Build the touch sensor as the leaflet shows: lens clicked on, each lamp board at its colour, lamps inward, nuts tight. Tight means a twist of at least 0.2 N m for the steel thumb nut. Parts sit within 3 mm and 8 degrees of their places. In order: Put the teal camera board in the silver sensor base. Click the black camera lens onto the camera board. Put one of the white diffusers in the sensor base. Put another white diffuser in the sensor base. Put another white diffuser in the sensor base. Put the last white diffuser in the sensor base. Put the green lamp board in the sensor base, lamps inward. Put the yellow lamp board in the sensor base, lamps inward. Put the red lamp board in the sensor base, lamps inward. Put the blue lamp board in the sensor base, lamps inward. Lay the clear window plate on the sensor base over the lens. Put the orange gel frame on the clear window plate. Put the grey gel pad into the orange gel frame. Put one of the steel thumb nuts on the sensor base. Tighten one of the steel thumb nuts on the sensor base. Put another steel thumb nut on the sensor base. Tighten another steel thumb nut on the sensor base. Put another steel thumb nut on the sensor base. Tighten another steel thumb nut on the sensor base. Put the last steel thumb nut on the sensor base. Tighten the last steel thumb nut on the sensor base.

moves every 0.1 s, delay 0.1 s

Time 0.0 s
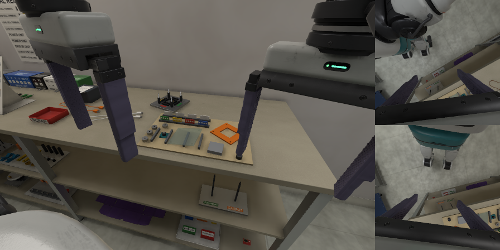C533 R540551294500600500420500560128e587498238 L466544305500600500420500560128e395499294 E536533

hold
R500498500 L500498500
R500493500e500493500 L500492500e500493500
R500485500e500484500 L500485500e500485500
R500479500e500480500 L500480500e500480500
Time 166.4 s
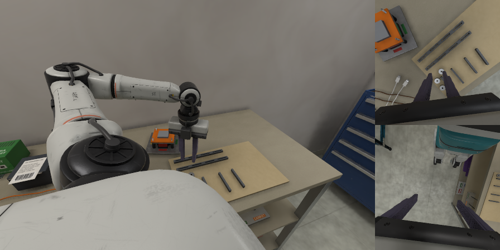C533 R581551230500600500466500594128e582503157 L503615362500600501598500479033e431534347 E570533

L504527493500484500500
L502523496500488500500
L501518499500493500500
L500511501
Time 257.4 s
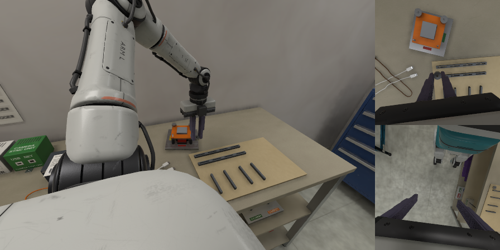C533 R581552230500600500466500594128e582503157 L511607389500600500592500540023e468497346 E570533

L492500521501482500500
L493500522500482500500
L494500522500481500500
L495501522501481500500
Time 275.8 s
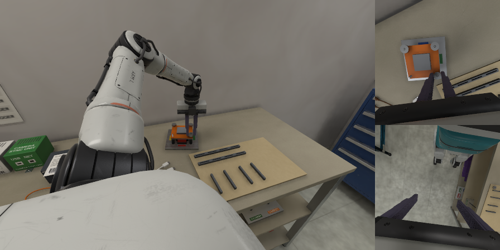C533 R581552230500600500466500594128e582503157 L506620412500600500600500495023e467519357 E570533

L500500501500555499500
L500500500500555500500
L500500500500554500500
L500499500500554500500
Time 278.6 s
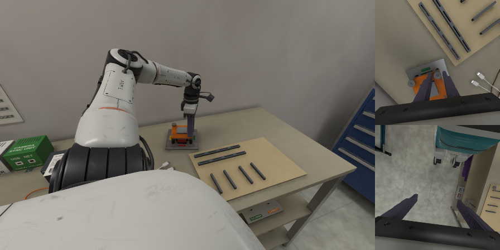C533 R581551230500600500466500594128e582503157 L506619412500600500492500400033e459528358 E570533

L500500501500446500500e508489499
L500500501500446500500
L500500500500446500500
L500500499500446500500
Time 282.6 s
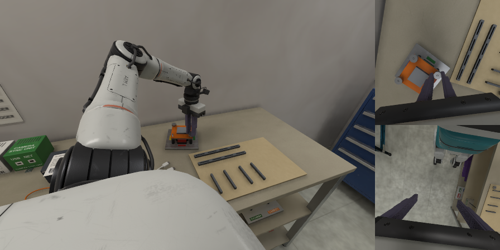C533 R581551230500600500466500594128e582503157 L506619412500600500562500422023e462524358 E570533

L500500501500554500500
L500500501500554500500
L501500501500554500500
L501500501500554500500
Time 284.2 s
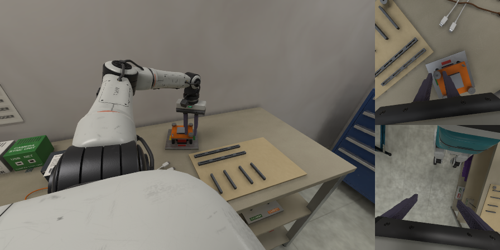C533 R581551230500600500466500594128e582503157 L506619412500600500401500516033e456535359 E570533

L501500499500447500500
L501499500500446500500
L501500500500446500500
L501500501500445500500
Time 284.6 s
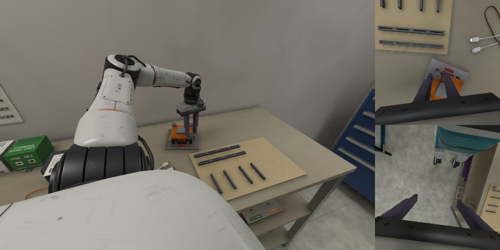C533 R581551230500600500466500594128e582503157 L506619412500600500420500440033e457531359 E570533

L500500500500445500500
L499500501500446500500
L500500500500446500500
L500500500500446500500
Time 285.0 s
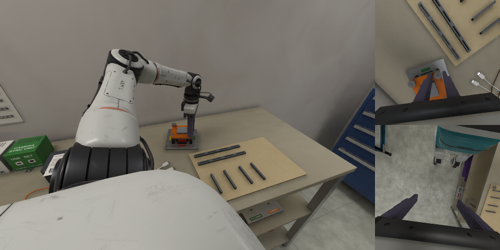C533 R581551230500600500466500594128e582503157 L506619412499600500491499400033e460528359 E570533

L500500500501446500500
L500500501501446500500
L501500501500446500500
L500500500500445500500
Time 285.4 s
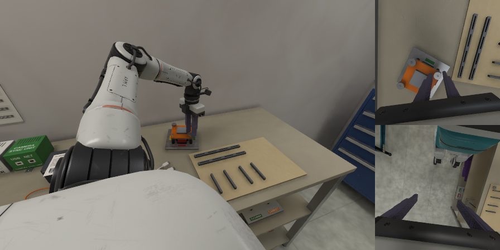C533 R581551230500600500466500594128e582503157 L506619412500600500568500427033e462524358 E570533

L500500500500446500500
L500499500500446499500
L499500500500446500500
L500500500500446500500
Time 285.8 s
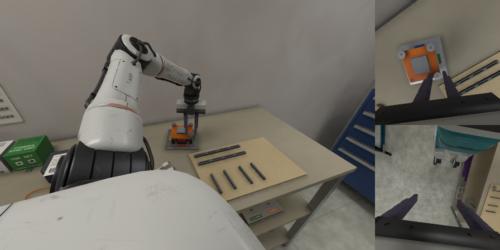C533 R581551230500600500466500594128e582503157 L506619412501600500600499502033e465521358 E570533

L500500500500446500500
L500500500500446500500
L500500500500446501500
L500500499500446501500
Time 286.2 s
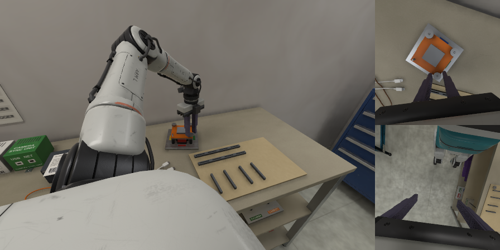C533 R581551230500600500466500594128e582503157 L506619412501600500566500575033e470516357 E570533

L500499500500445500500
L500499500500446500500
L499500500500446500500
L500500500500450500467
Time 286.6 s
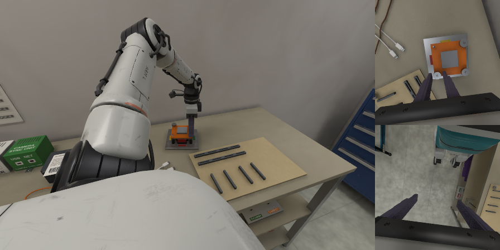C533 R581551230500600500466500594128e582503157 L506619412500600500488500599033e477512355 E570533

L500500500500469500500
L500500500
hold
hold
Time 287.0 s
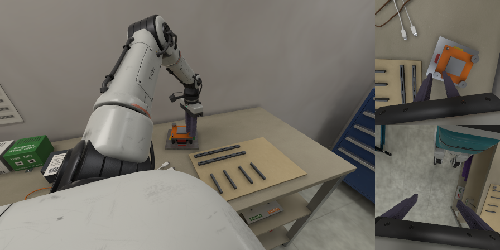C533 R581551230500600500466500594128e582503157 L506619412500600500452500588025e481510354 E570533

hold
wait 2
L500500501500522500500
L500500501500543500500
L500500501500549500500
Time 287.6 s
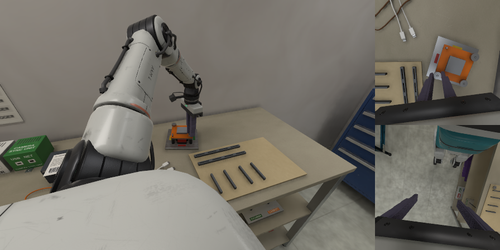C533 R581551230500600500466500594128e582503157 L506619412500600500465500594023e480511355 E570533

L500500501500550500500
L500500501500550499500
L501500501500550499500
L501500501500550500500
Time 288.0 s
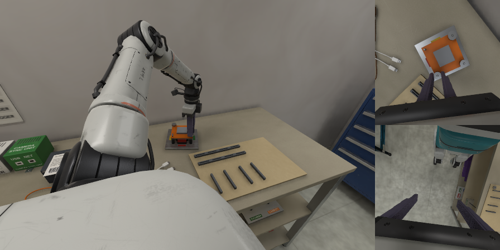C533 R581551230500600500466500594128e582503157 L506619412500600500539500592023e473514356 E570533

L501500501500550500500
L501499501500550499500
L500499501500550499500
L500499501500549499500
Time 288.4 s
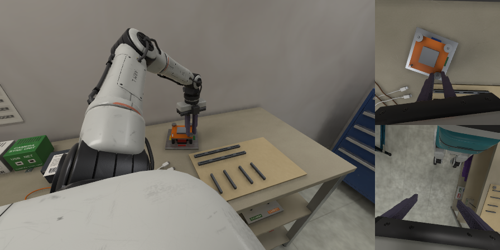C533 R581551230500600500466500594128e582503157 L506619412500600499592501538023e468518357 E570533

L500499501501549499500
L500499501501550499500
L500499501500550500500
L500499501500550500500
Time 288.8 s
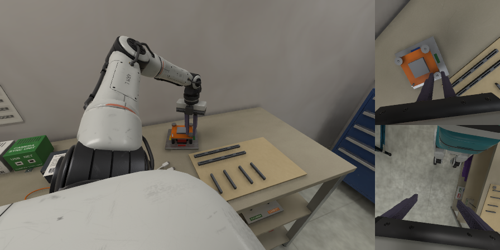C533 R581551230500600500466500594128e582503157 L506619412500600500593500464023e464522358 E570533

L500499502500550500500
L500499501500550500500
L500499501500550499500
L500500501500550499500
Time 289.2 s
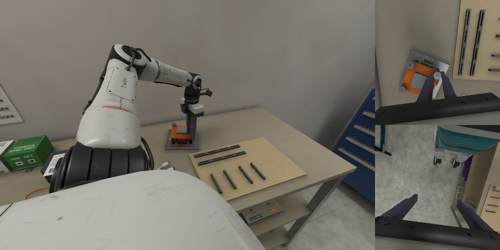C533 R581551230500600500466500594128e582503157 L506619412499600499542500409023e461526358 E570533

L500500501500550500500
L499499501501550500500
L499499501501550500500
L499499501500550500500
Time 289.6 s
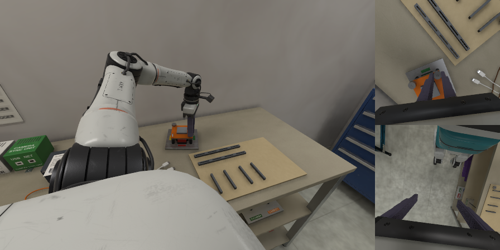C533 R581551230500600500466500594128e582503157 L506619412500600500466500406023e458530358 E570533

L500499501500546500500
L500499501500529500500
hold
L500500500500502500500
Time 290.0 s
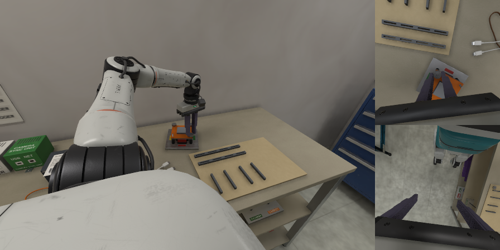C533 R581551230500600500466500594128e582503157 L506619412500600500418500443025e457532359 E570533

hold
hold
L501501499500510500500
L501501499500518500500
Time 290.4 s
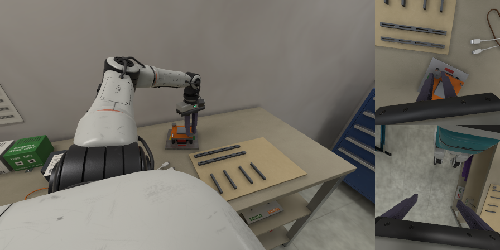C533 R581551230500600500466500594128e582503157 L506619412500600500417500444025e457532359 E570533

L500500500500512500500
L500500500500504500500
hold
hold
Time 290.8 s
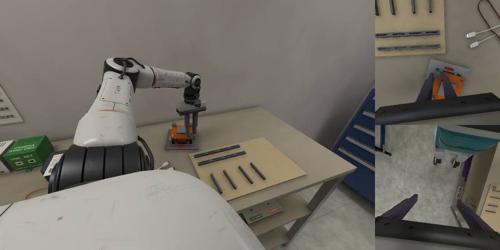C533 R581551230500600500466500594128e582503157 L506619412500600500408500460025e457533359 E570533

L500500500500509500500
L500500500500517500500
L500500500500512500500
L500500500500504500500
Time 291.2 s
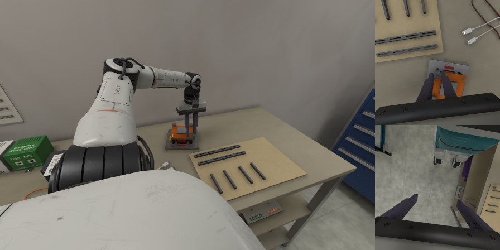C533 R581551230500600500466500594128e582503157 L506619412500600500404500473024e456533359 E570533

hold
hold
L500500500500509500500
L500500500500517500500
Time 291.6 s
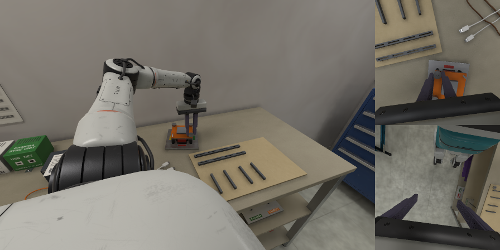C533 R581551230500600500466500594128e582503157 L506619412500600500403500477024e456533359 E570533

L500500500500512500500
hold
hold
L500500500500506500500
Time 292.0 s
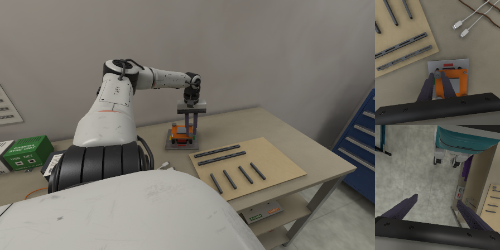C533 R581551230500600500466500594128e582503157 L506619412500600500400500493023e456534359 E570533

L500500500500510500500
L500500500500507500500
hold
hold
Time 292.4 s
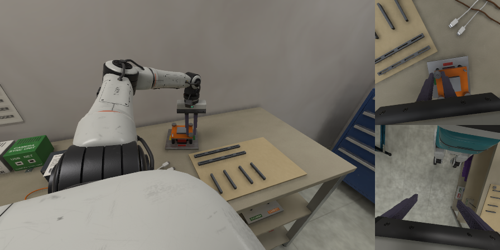C533 R581551230500600500466500594128e582503157 L506619412500600500400500502024e456534359 E570533

L499501500500504500500
L499501500500508500500
hold
hold
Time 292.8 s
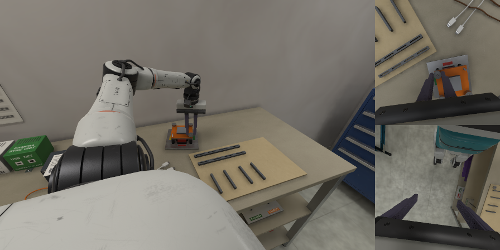C533 R581551230500600500466500594128e582503157 L506619412500600500400500508024e456534359 E570533

L500500500500501500515
L500500500500501500509
hold
L500501500500497501500
L500500500500482501500e503495500
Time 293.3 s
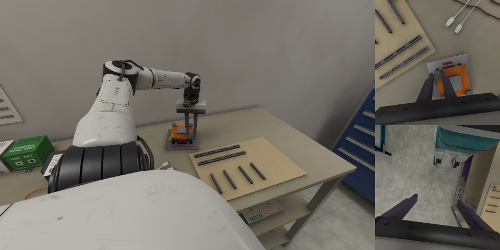C533 R581551230500600500466500594128e582503157 L506619412500600500400500508030e456535359 E570533

L500500500500467500500
L501499500500460499500
L500500500500459500500
L500500500500459500500
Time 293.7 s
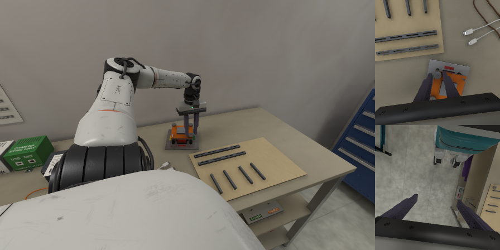C533 R581552230500600500466500594128e582503157 L506620412500600500409500459033e457533359 E570533

L499500500500461500500
L500499500500476500500
hold
hold
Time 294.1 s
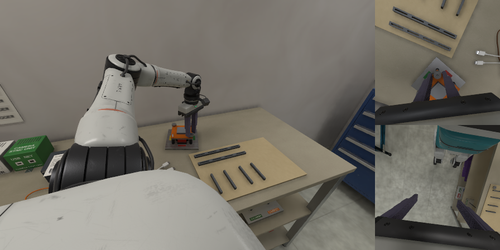C533 R581552230500600500466500594128e582503157 L506620412499600500435499424033e458531359 E570533

hold
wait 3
L500503500
L500505500
L500505500
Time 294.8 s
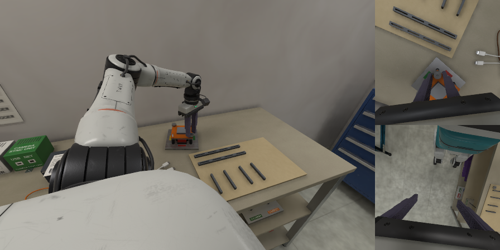C533 R581552230500600500466500594128e582503157 L506620412499600500435499424033e458531359 E570533

L501503500
hold
hold
L500500500
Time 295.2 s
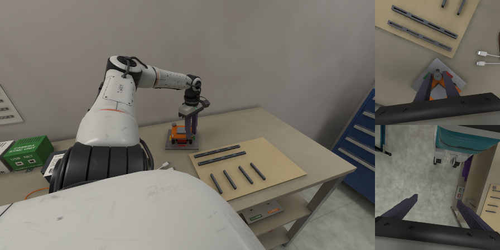C533 R581552230500600500466500594128e582503157 L506622412499600500435499424033e458532359 E570533

L500500500500500500467
hold
hold
hold
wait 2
